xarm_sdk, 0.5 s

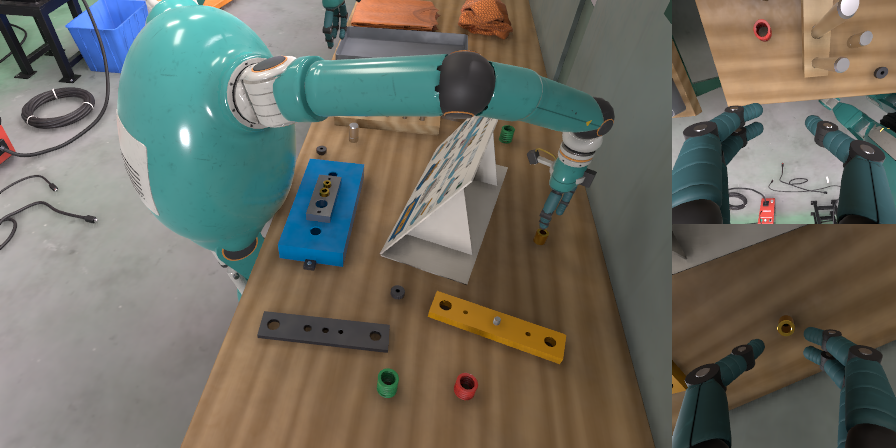R 442 -593 85, 0 -1 -100, 96 27 0, 42, tips 0 -30 145, 12 29 147, -12 29 146. L 415 140 213, 0 -1 -100, -82 -58 1, 45, tips 0 32 145, 12 -31 147, -12 -30 147. Base. Camera -335 -911 784, 41 57 -71, 81 -59 -1
right.set_servo_cartesian([442.4, -592.6, 85.1, 180.0, 0.5, 105.5])
right.set_gripper_position(283)
right.move_thumb(0.0, -29.9, 145.4)
right.move_index(11.5, 29.2, 146.8)
right.move_middle(-11.5, 29.2, 146.4)
left.set_servo_cartesian([414.9, 140.4, 212.8, 179.7, -0.5, -54.9])
left.set_gripper_position(305)
left.move_thumb(0.0, 31.9, 145.2)
left.move_index(11.5, -30.6, 146.5)
left.move_middle(-11.5, -30.4, 146.6)
base.move(0.0, 0.0, 0.0)

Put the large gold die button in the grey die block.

right.set_servo_cartesian([443.7, -591.2, 38.1, 179.8, 0.5, 105.5])
right.set_gripper_position(259)
right.move_thumb(0.0, -28.9, 146.3)
right.move_index(11.5, 27.1, 146.7)
right.move_middle(-11.5, 27.4, 146.4)
left.set_servo_cartesian([414.8, 140.2, 213.0, 179.7, -0.5, -54.9])
left.set_gripper_position(304)
left.move_thumb(0.0, 32.2, 146.0)
left.move_index(11.5, -31.1, 146.7)
left.move_middle(-11.5, -30.7, 146.6)
